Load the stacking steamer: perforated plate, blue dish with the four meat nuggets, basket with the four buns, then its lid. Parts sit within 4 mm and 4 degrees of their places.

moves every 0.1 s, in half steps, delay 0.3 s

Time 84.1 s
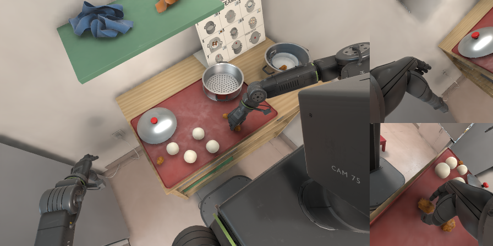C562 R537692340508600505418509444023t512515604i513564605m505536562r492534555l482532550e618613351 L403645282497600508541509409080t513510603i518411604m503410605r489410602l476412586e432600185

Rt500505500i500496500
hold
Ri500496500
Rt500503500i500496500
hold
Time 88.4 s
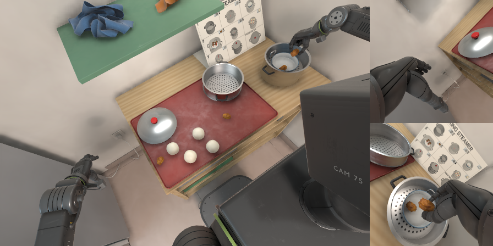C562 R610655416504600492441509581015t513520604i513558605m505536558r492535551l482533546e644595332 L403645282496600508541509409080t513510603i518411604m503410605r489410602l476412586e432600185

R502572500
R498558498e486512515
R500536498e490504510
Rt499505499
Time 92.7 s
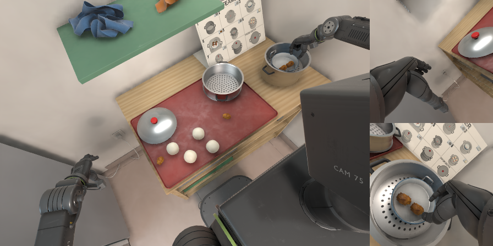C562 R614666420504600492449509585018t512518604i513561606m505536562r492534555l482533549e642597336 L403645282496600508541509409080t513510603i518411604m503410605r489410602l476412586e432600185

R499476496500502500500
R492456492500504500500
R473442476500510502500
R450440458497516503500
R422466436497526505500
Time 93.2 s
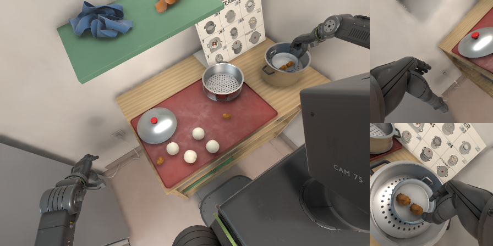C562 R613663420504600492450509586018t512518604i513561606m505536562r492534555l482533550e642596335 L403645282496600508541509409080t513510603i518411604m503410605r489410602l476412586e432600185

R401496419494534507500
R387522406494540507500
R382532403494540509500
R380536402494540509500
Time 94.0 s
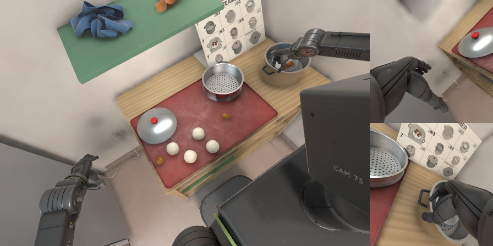C562 R580662393494599487485512598018t512518604i513561606m505536562r492534555l482533550e645595331 L403645282496600508541509409080t513510603i518411604m503410605r489410602l476412586e432600185

R385534406498540510500e419538572
R400530415498536508500
R414526426498530508500e414534559
R422524434498526508500e402496565
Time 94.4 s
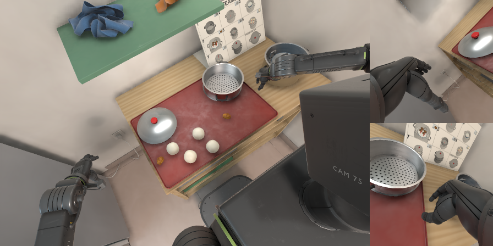C562 R559669375485598488510513599018t512518604i513561606m505536562r492534555l482533550e635601342 L403645282496600508541509409080t513510603i518411604m503410605r489410602l476412586e432600185

R422524434498526508500e375454575
R422522436499528506500e345432575
R434522445501526504500e345438556
R450524456502522502500e370460535
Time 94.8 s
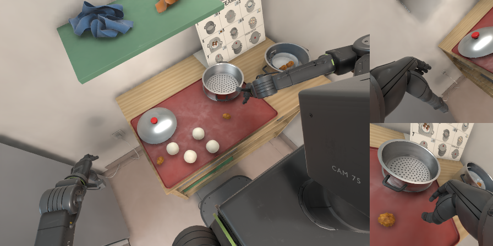C562 R543674363478597491526515595018t512518604i513561606m505536562r492534555l482533550e617602354 L403645282496600508541509409080t513510603i518411604m503410605r489410602l476412586e432600185

R469518471500514502500e415480516
Re460494506
hold
hold
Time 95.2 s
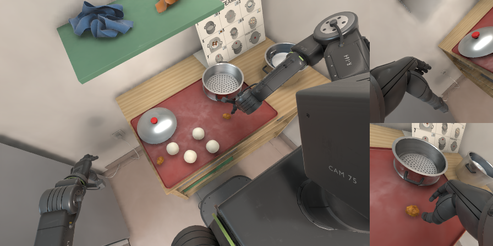C562 R533678354475597495539515591018t512518604i513561606m505536562r492534555l482533550e594594361 L403646282497600508541509409080t513510603i518411604m503410605r489410602l476412586e432600185

hold
hold
hold
hold
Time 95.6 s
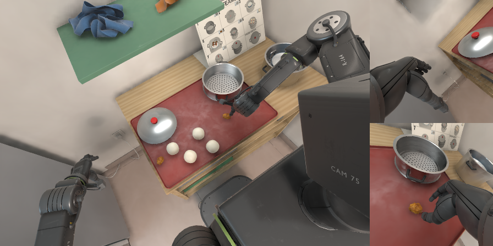C562 R532678354475597494540516590018t512518604i513561606m505536562r492534555l482533550e592594362 L403646282497600508541509409080t513510603i518411604m503410605r489410602l476412586e432600185

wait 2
R495518505t500496500i500503500
R485536511
R483554513t500497500
R485560511500498500500
R492558507e474534498
R498548502e482528498
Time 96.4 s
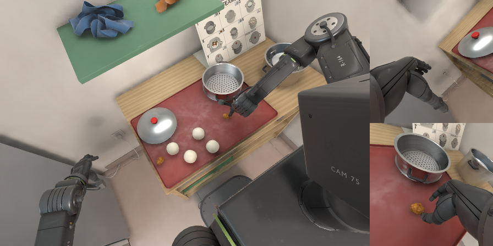C562 R530682355475597494540516590022t512515604i513563606m505536562r492534555l482533550e589597362 L403645282497600508541509409080t513510603i518411604m503410605r489410602l476412586e432600185

R502530500e484514499
Re494508499
hold
Ri500501500
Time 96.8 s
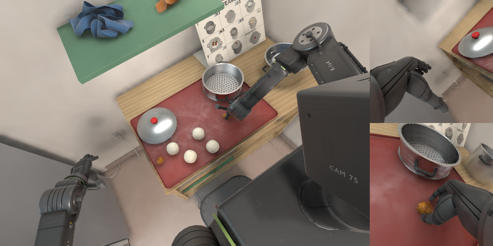C562 R529692356475597494539516591023t512515604i513564606m505536562r492534555l482533550e586602361 L403645282497600508541509409080t513510603i518411604m503410605r489410602l476412586e432600185

hold
Rt500503500i500497500
R500502498t500505500i500496500
hold
Rt500504500i500495500
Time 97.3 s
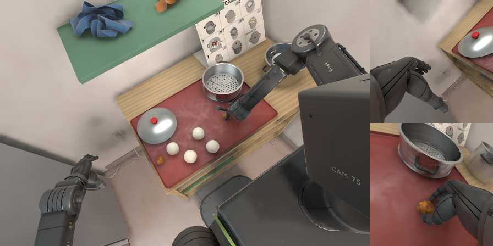C562 R529692356475597494539515591022t512515604i513563605m505536562r492534555l482533550e586602361 L403646282497600508541509409080t513510603i518411604m503410605r489410602l476412586e432600185

Rt500504500i500496500
Rt500504500i500496500
Rt501500500i500499500
Rt500503499i500495499m500500499r500500499
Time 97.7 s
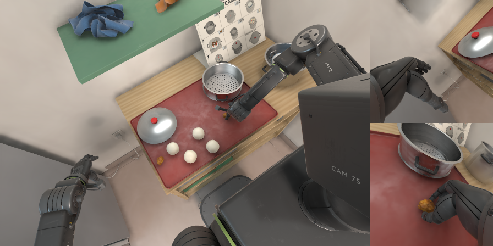C562 R529693356475597494539515591016t512520604i513560605m505536562r492534555l482533550e585602361 L403646282497600508541509409080t513510603i518411604m503410605r489410602l476412586e432600185

Rm500500498r500500498l501500498
Rt500505499m500500497
Rr500500498
Rm500500498r499501498l500500498
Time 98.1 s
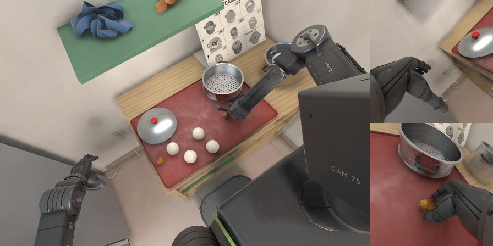C562 R529693356475597494539515591014t513520604i513559605m505536562r492534555l482533550e585603361 L403646282497600508541509409080t513510603i518411604m503410605r489410602l476412586e432600185

R502498498m500500498
R502478498m500501498
R502458498
R502440500
R502440498e516464501
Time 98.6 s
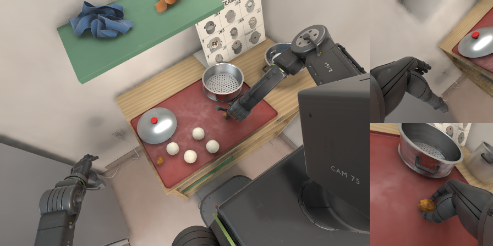C562 R529693356475597494539516591014t513521604i512558605m506536558r491534552l482533547e586602361 L403646282497600508541509409080t513510603i518411604m503410605r489410602l476412586e432600185

R502458498e506470501
Re502486500
R502494500
hold
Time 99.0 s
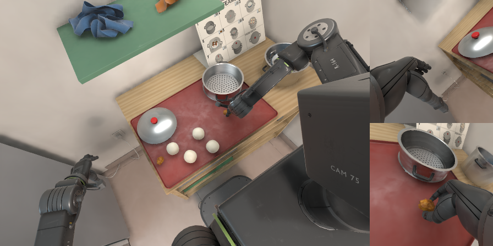C562 R529683356475597494539516591014t513521604i512558605m506537557r491535552l482533546e589596362 L403645282497600508541509409080t513510603i518411604m503410605r489410602l476412586e432599185

hold
R517492514500496500500
R536484530500490500500
R560474552500484500500
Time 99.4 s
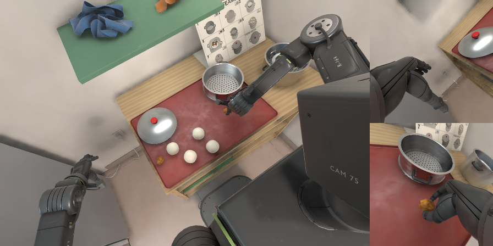C562 R529681356475597494539516591014t513521604i512558605m506537557r491535552l482533546e589596362 L403645282497600508541509409080t513510603i518411604m503410605r489410602l476412586e432600185

R577466568500478502500e625480470
R594460584500474502500e660500449
R606454597502470500500e669512428
R617450603502466500500e654516413
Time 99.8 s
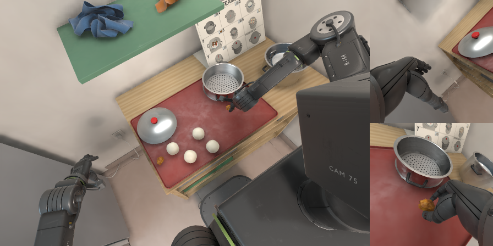C562 R535679362476597492533516593014t513521604i512558605m506537557r491535552l482533546e603592359 L403646282497600508541509409080t513510603i518411604m503410605r489410602l476412586e432600184

R618448606502466500500
R618448606502466500500t499504499i501495499r500500499l500501500
R616448605502466498500
R616448607502466498500
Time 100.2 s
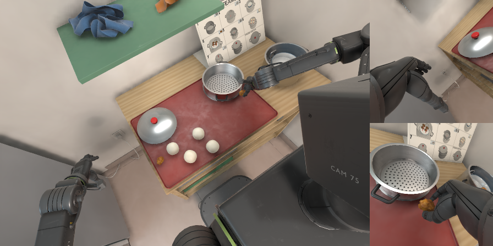C562 R554671380477596487515516598014t513521604i512558605m506537557r491535552l482533546e631594346 L403645282497600508541509409080t513510603i518411604m503410605r489410602l476412586e432601185

R616450605502466498500
R616452605502464500500
R613460602502466500500
R601490591502470500500
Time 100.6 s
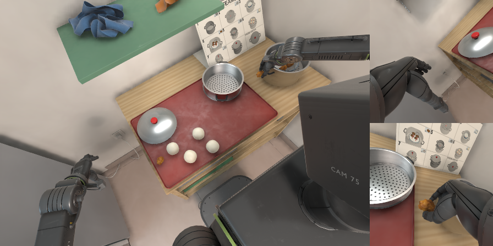C562 R574661399480597483494516599014t512521604i513558605m506537557r491534551l482534546e641595336 L403645282497600508541509409080t513510603i518411604m503410605r489410602l476412586e432600185

R582526575502474498500
R557562549502482498500e463502539
R531578525
R515576507
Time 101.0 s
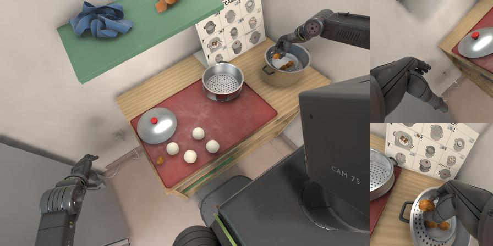C562 R593657416483596479475516595014t512521604i513558605m506537557r491534551l482534546e639594339 L403645282496600508541509409080t513510603i518411604m503410605r489410602l476412586e432600185

R504564499
R501540496
hold
R498504498
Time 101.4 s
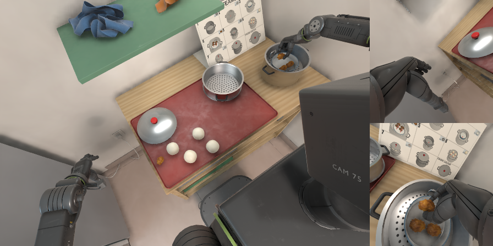C562 R599669422484596479469516594014t512521604i513558605m506537557r491534551l482534546e634596343 L403645282496600508541509409080t513510603i518411604m503410605r489410602l476412586e432600185

Rt501504500
hold
hold
hold
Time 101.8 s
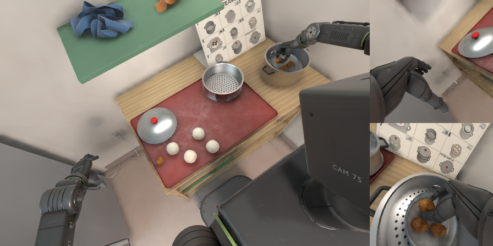C562 R599673422485597479470515594014t512521604i513558605m506537557r491534551l482534546e633597344 L403645282496600508541509409080t513510603i518411604m503410605r489410602l476412586e432600185

hold
R498498498
hold
hold
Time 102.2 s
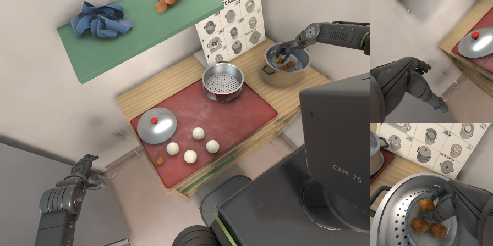C562 R599673422485597479470515594014t512521605i513558605m506537557r491534551l482534546e633597344 L403645282496600508541509409080t513510603i518411604m503410605r489410602l476412586e432600185

hold
R502510498
R504522501
R503530503
R502530500
R500520498
hold
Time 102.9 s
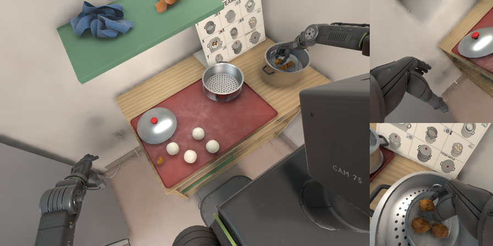C562 R599676422485597479469516594014t512521605i513558605m506537557r491534551l482534546e632598345 L403645282496600508541509409080t513510603i518411604m503410605r489410602l476412586e432600185

R500502498
hold
hold
Rt501503499i500497500
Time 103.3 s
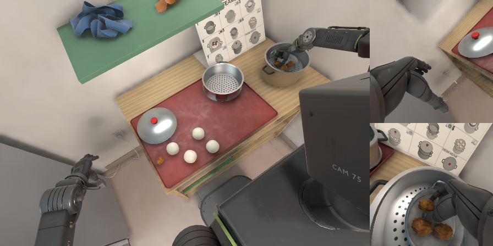C562 R599679422485597479469515594014t512521605i513558605m506537557r491534551l482534546e631599346 L403645282496600508541509409080t513510603i518411604m503410605r489410602l476412586e432600185

Rt500501500i500499500
Rt500499500i500501500
Rt500498500i500501500
Ri500502500
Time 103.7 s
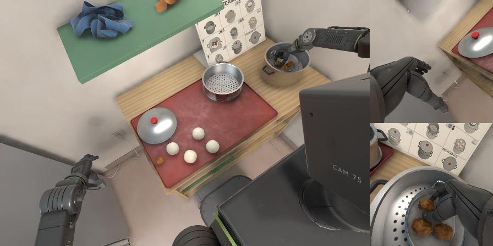C562 R599679422485597479470515594014t512521605i513558605m506537557r491534551l482534546e631599346 L403645282496600508541509409080t513510603i518411604m503410605r489410602l476412586e432600185

Ri500501500
hold
Rt500499500i500499500
hold
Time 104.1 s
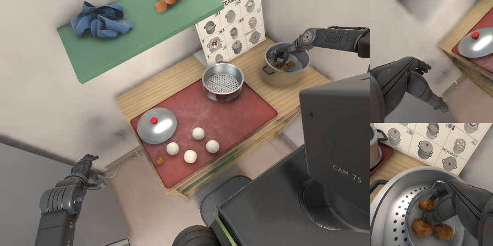C562 R599679422485597479470515594017t512519605i513560605m506537557r491534551l482534546e631599346 L403645282496600508541509409080t513510603i518411604m503410605r489410602l476412586e432600185

Rm500500501r500500501l500500501
Rt500499500
hold
R500496498
R500486498
R500476498
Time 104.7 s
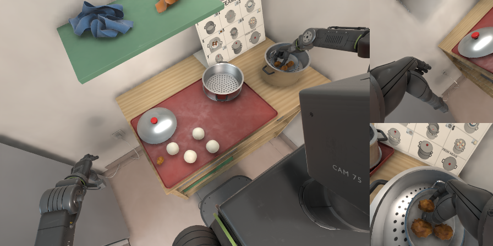C562 R599679422485597479470515594018t512518605i513559605m506537558r491534552l481534547e631599346 L403645282496600508541509409080t513510603i518411604m503410605r489410602l476412586e432600185

R500462498
R500452498500498500500m500500501r500500501
R500444498i500501500m500500502l500500501
R500444498r500499502
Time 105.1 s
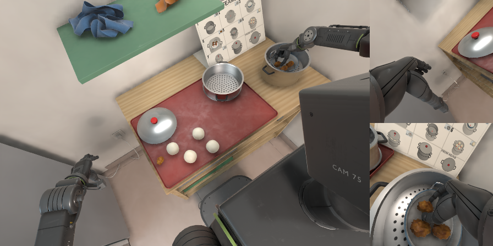C562 R599676422485597479470515594018t512518605i513559605m506537558r491535552l481534547e632598345 L403645282496600508541509409080t513510603i518411604m503410605r489410602l476412586e432600185

R500458498m500500502r500499502
Rm500500502r500500502l501500501
Rr500500502
Rt501500500m500500502
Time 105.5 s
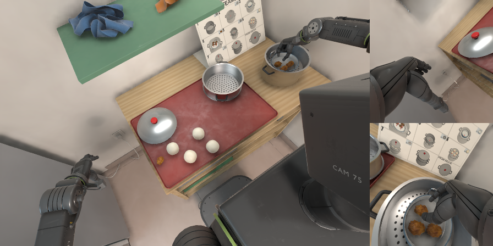C562 R599667422485597479469515594018t512518605i513560605m506537560r491534554l481534548e635596343 L403645282496600508541509409080t513510603i518411604m503410605r489410602l476412586e432600185

Rl500499501
R498496498
R495478495
R488458489500498500500
R466452470500492498500
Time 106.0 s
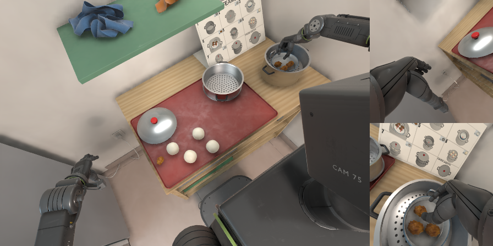C562 R599666422485597479469515594018t513518605i513560605m506537562r491534556l482533549e635595343 L403645282496600508541509409080t513510603i518411604m503410605r489410602l476412586e432600185

R439460450503488497500
R409480429504482493500
R390498415504478493500e505492495 Le498500502
R375510405502474492500
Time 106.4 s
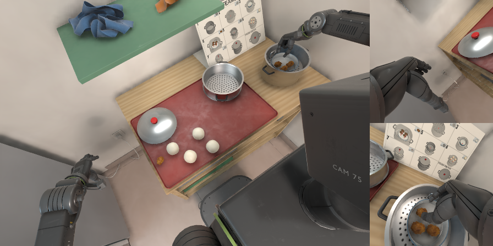C562 R594659418487597479466515593018t513518605i513560605m506537562r491534556l482533550e638594340 L403645282496600508541509409080t513510603i518411604m503410605r489410602l476412586e432600185

R372514401502474492500
R373516399504474493500
R373518399504474493500
R373516399504472493500e447490544
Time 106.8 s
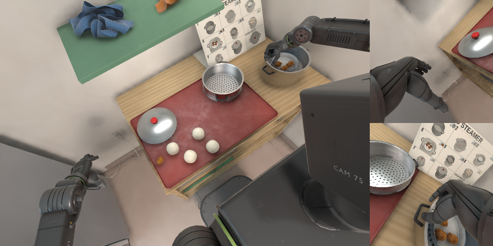C562 R573660402495598480454515587018t513518605i513560605m506537562r491534556l482533550e638593340 L403645282496600508541509409080t513510603i518411604m503410605r489410602l476412586e432600185

R373516399504472493500e436490552
R372516401505472495500e420488556
R374518401505474495500e408492558
R374516401505474495500e389498558
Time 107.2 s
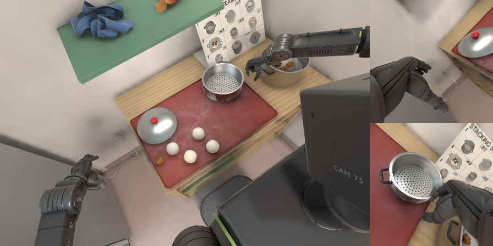C562 R551663385504599483441516579018t513518605i513560605m506537562r491534556l482533550e630592347 L403645282496600508541509409080t513510603i518411604m503410605r489410602l476412586e432600185

R377516400506474493500e380502554
R375516399505474495500e367508547
R375516399507474495500e355508538
R377516400507474495500e351514527
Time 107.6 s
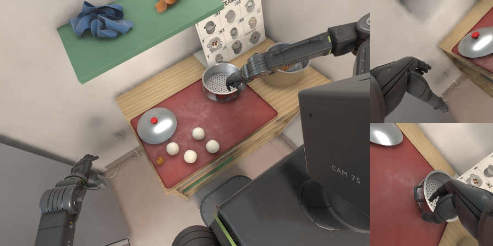C562 R529666368510599488430516569018t513518605i513560605m506537562r491534556l482533550e612591357 L403645282496600508541509409080t513510603i518411604m503410605r489410602l476412586e432600185

R377516400507474495500e346516512
R376516401507474495500e343516499
R376516401507474497500e342518482
R376516401509474498500
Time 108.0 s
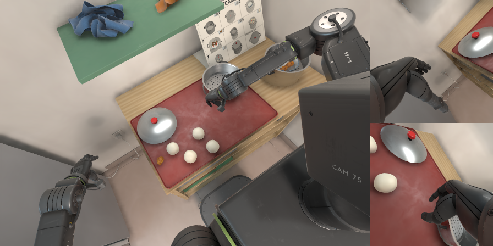C562 R507669350516599494420516558018t513518605i513560605m506537562r491534556l482533550e585593362 L403646282496600508541509409080t513510603i518411604m503410605r489410602l476412586e432600185

R378516402509474498500
R378516402509474498500e359524443
R378516402509474498500e364522430
R378514402509474498500e376534420
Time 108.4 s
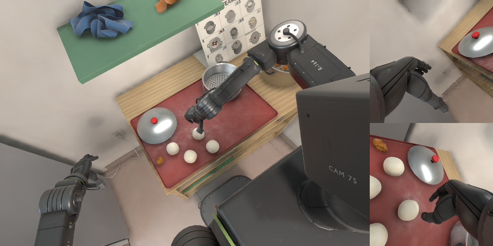C562 R484673333519598502412516545018t513518605i513560605m506537562r491534556l482533550e557596357 L403646282496600508541509409080t513510603i518411604m503410605r489410602l476412586e432600185

R380514404509474498500e396562414
R390512413508476500500e417584412
R404512424508480502500e437586415
R425510439508484502500e453572422
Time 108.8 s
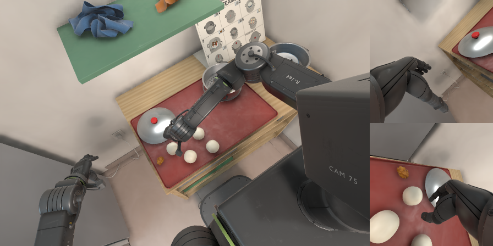C562 R462676315521597510407517532018t513518605i513560605m506537562r491534556l482533550e535602344 L403646282497600508541509409080t513510603i518411604m503410605r489410602l476412586e432600185

R444508455506488501500e465552435
R469506475504492501500e480530459
R488504491
hold
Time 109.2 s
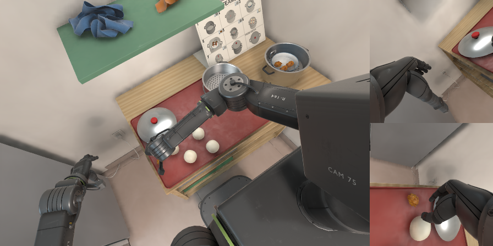C562 R447677303520597516404516522018t513518605i513560605m506537562r491534556l482533550e525615329 L403645282497600508541509409080t513510603i518411604m503410605r489410602l476412586e432600185

hold
hold
hold
hold
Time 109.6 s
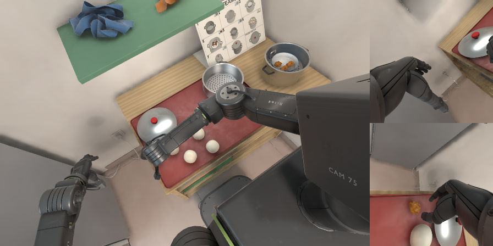C562 R445678302520596517403516520018t513518605i513560605m506537562r491534556l482533550e524617327 L403645282497600508541509409080t513510603i518411604m503410605r489410602l476412586e432600185

R503498503
R505498503
hold
hold
hold
